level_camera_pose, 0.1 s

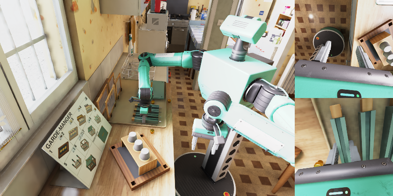R 10 808 933, 0 100 0, 9 0 100, 25. L 235 539 467, 0 100 1, -97 0 24, 63. Base. Camera 837, 2 56 83, 100 -4 0
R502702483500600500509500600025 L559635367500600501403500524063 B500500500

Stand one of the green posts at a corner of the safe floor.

R502695483500600501509499600000
